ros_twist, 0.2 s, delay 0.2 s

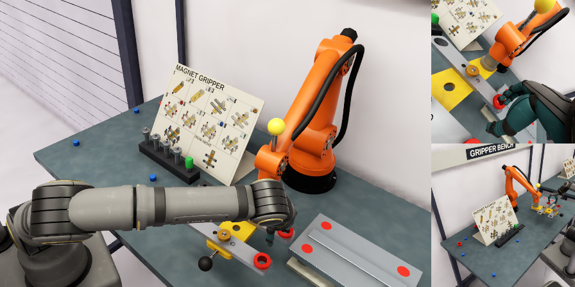R 494 -259 185, -1 0 -100, 93 36 -1, 47, tips 13 9 105, 18 69 106, 3 69 105. Base. Camera 123 -597 782, 42 68 -60, 86 -52 1

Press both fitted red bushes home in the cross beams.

twist: {linear: {x: 0.035, y: 0.015, z: -0.011}, angular: {x: 0.00, y: 0.01, z: -0.02}}
gripper: {position: 0.047}
thumb: {thumb_x: 0.000, thumb_y: 0.000, thumb_z: 0.000}
index: {index_x: 0.000, index_y: 0.000, index_z: 0.000}
middle: {middle_x: 0.000, middle_y: 0.000, middle_z: 0.000}
cmd_vel: {linear: {x: 0.000, y: 0.000}, angular: {z: 0.00}}
